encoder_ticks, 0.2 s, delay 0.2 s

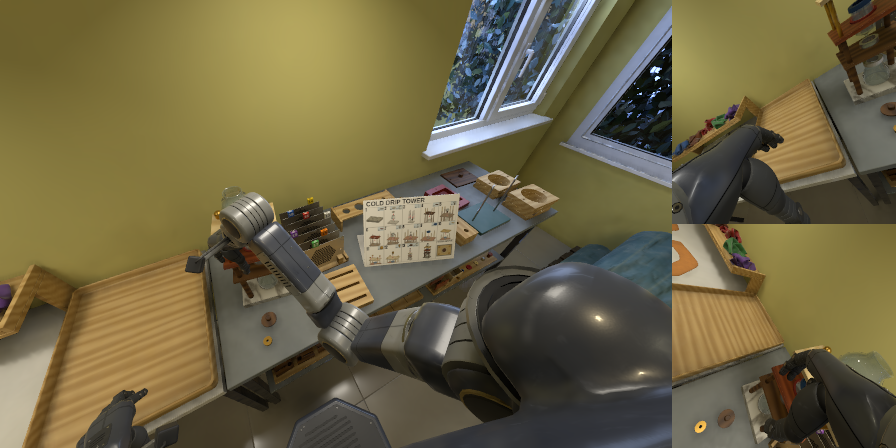R joints -29 41 -1 92 2 -95 -2, 509 55 385, 0 0 -100, 84 54 0, 64, tips 15 7 124, 24 86 126, 6 86 126, -10 40 66, -21 39 60. L joints 69 -40 -16 134 21 -62 -48, 297 295 255, 12 3 -99, -95 -28 -13, 96, tips 15 12 123, 21 -106 124, 4 -106 125, -13 -107 122, -28 -104 102. Torso joints 757. Base. Head -26 46. Camera 106 -35 860, 63 -30 -72, -44 -90 0
1722,2509,2036,3090,2075,967,2023,64,15,7,124,24,86,126,6,86,126,-10,40,66,-21,39,60,2837,1591,1864,3573,2289,1338,1504,96,15,12,123,21,-106,124,4,-106,125,-13,-107,122,-28,-104,102,757,0,0,2048,1755,2568

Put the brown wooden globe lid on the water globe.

1726,2356,2031,3018,2076,1192,2015,64,15,7,124,24,86,126,6,87,126,-10,40,66,-22,39,59,2837,1590,1864,3572,2289,1339,1504,96,15,12,123,21,-106,124,4,-106,125,-13,-107,122,-28,-104,102,757,0,0,2048,1755,2568
